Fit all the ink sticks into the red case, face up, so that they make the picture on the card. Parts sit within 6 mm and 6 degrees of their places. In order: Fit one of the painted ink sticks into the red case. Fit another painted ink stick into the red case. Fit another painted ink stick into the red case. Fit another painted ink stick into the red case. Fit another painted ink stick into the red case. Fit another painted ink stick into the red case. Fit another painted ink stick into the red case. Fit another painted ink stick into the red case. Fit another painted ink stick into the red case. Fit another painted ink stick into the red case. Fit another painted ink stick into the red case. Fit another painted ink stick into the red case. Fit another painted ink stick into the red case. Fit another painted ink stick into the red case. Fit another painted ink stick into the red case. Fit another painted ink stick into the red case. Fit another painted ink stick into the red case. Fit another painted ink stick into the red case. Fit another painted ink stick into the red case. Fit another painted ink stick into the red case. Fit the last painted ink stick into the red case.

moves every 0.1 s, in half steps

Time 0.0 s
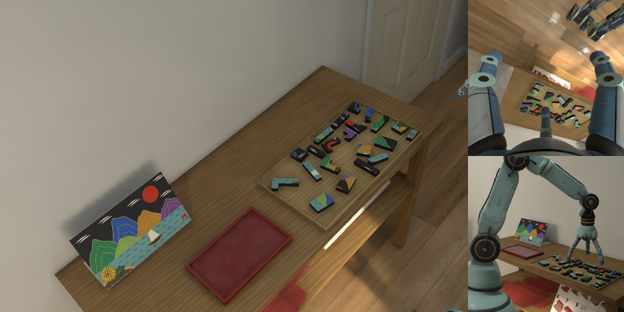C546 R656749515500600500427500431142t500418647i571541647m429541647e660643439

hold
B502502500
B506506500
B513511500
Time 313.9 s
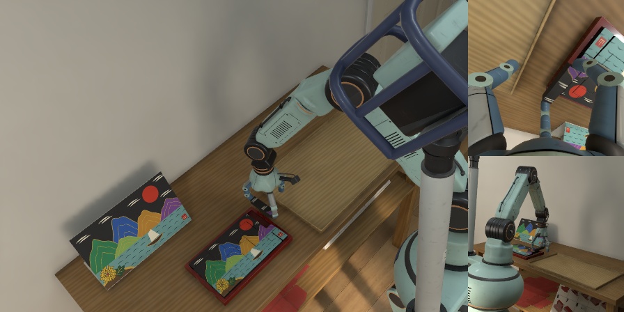C546 R486791469500600500427500431097t500444647i550526646m450526646e541664446

R476518476
R486514488
R494510495
R499504498500500500500
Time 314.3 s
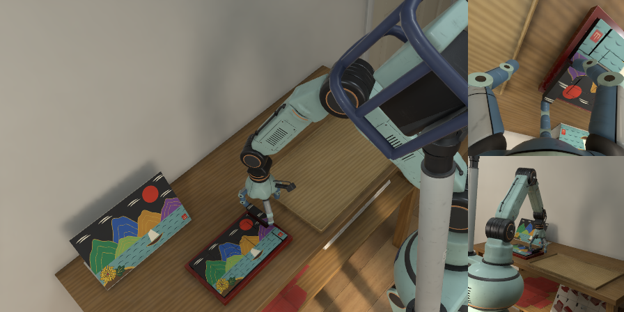C546 R483794467500600500427500431097t500444647i550526646m450526646e538667445

hold
hold
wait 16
R500502500
R500506500497500502500
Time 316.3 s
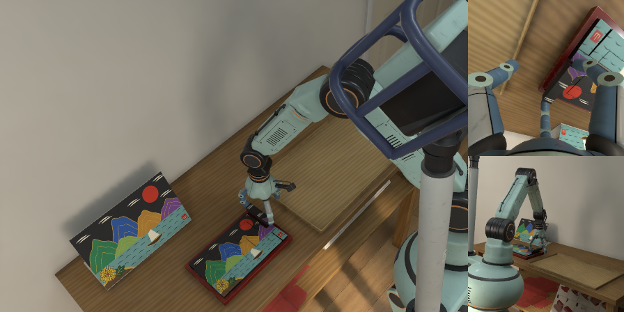C546 R484794467500600500427500431097t500444647i550526646m450526646e538667445

R500508500495500503500
R500510500
R499512498
R499508496
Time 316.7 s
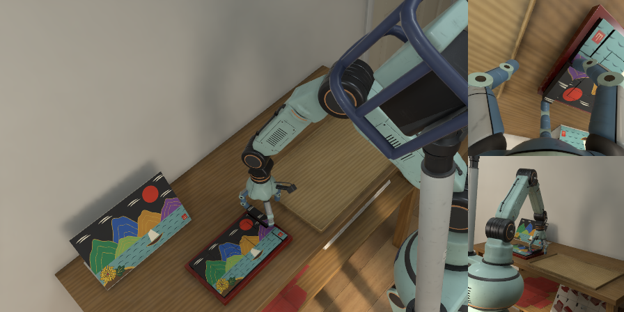C546 R484796466498600498427497431097t500444647i550526646m450526646e537668446

R501502494
R501500494
R499500496
hold
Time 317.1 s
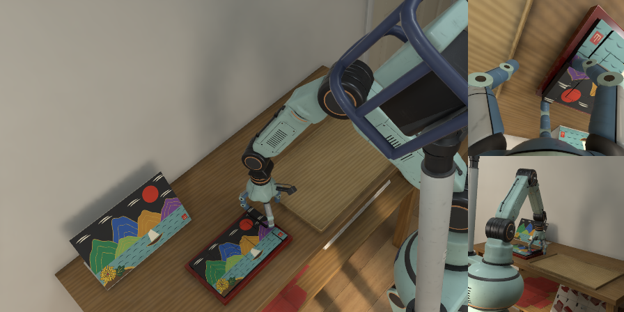C546 R483797465498600498427497431097t500444647i549526646m450526646e537668446

R500500497
hold
R500500497
hold
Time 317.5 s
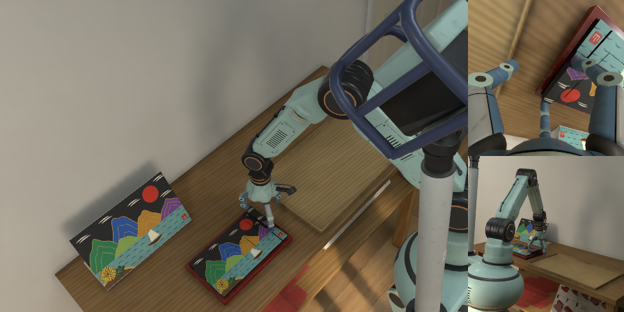C546 R483797465498600498427497431097t500444647i549525646m449526646e537668446

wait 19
R502500499
R503500498
hold
hold
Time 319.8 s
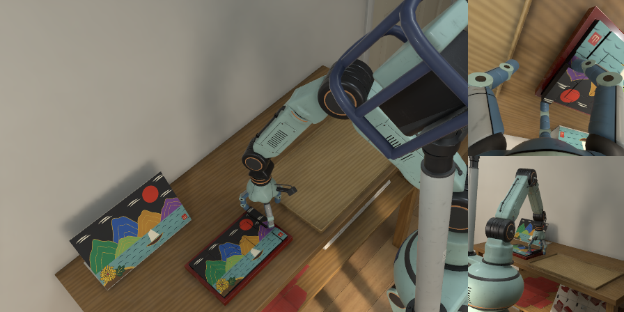C546 R484797465498600498427497431097t500444647i548526647m448526646e537667446

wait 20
R503502498
hold
hold
R502500496
hold
hold
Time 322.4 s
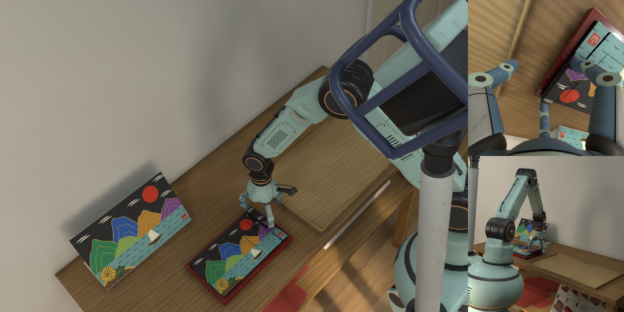C546 R484796465498600498427497431097t500444647i547525647m447526646e537667445

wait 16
R503502498
hold
hold
hold
hold
hold
hold
hold
hold
hold
hold
hold
hold
hold
hold
hold
R500500500500500500500
hold
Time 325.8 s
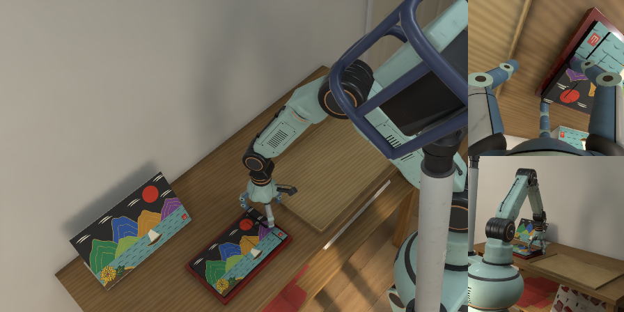C546 R484797465498600498427497432097t500444647i547525647m447526646e537667445

hold
hold
R500500500
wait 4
R503500498t500499500i499501501m506500501
R505502497t500496500i503504501m502503501
R505502497499498498500t500494500i507505500m499504500
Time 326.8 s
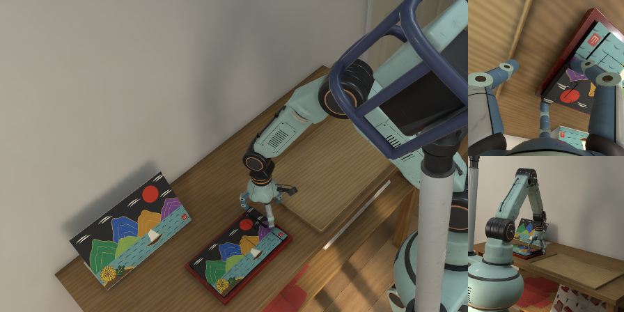C546 R484796465498600498427497432098t500443647i547526647m446527647e538667445

Ri508506500m500504500
R500502497i508505499m501504500
Ri506504499m503503500
Ri503502499
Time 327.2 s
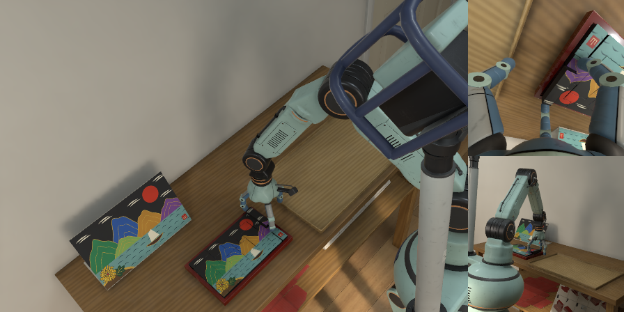C546 R484797464499600497427497431111t500438647i555532647m443531646e537667446

Ri499500500
R500500500i498499500m504502500
Rm505501501
Rm505501501
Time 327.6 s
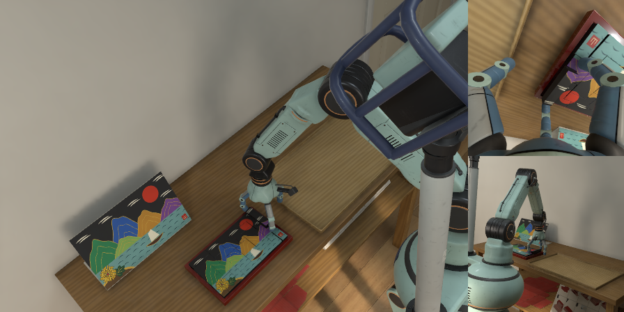C546 R484797464499600497427497431111t500438647i555532646m444532646e537667446

R500498500m505501501
hold
Rm506500500
hold
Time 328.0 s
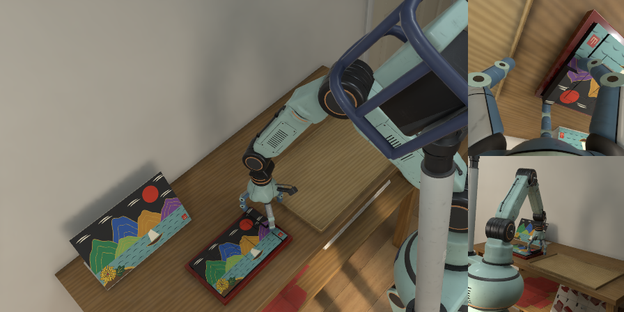C546 R484796465499600497427497431111t500438647i555532646m445533647e538667446

hold
hold
hold
R501500502m506499501
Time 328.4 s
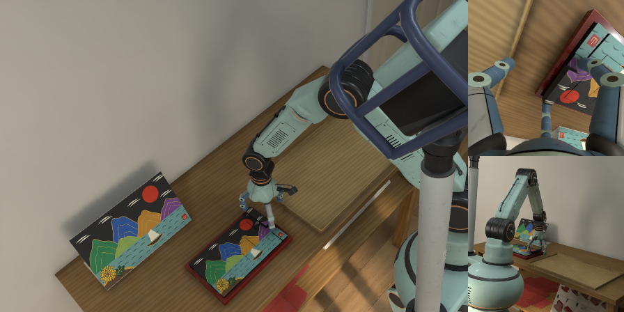C546 R484796465499600497427497431110t500438647i555532646m445532646e537667446

R500500503
R500500503
R500500503
hold
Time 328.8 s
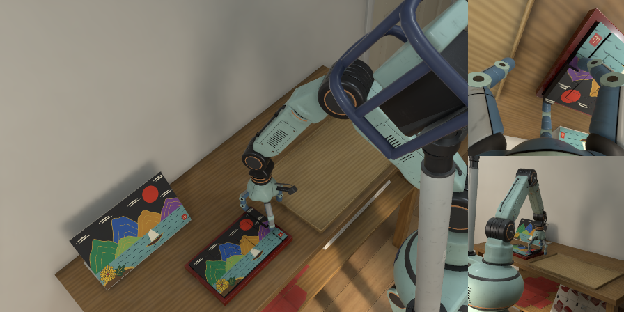C546 R484796465499600497427497431109t500438647i555532646m447532647e537668446

R498498501m503499500
R497496500
hold
Rm501500500
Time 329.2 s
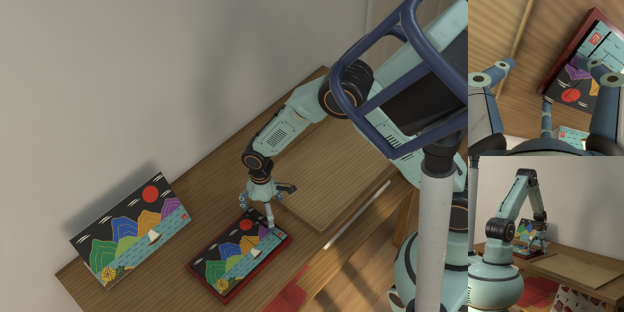C546 R484796465499600497427497431108t500438647i555532646m448531647e537668446

hold
hold
R503500498m499500500
hold
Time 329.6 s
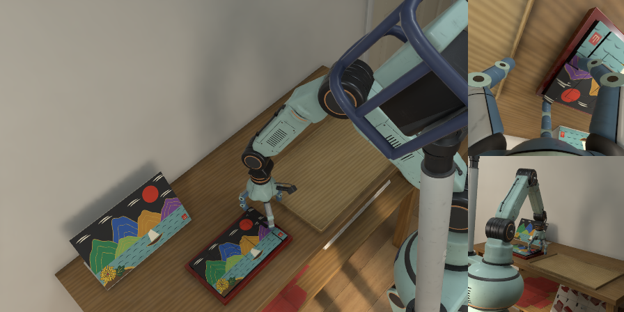C546 R484796465499600497427497431109t500438647i555532646m448531647e538667446

R503500498
R503500498
R503498498
R504498499
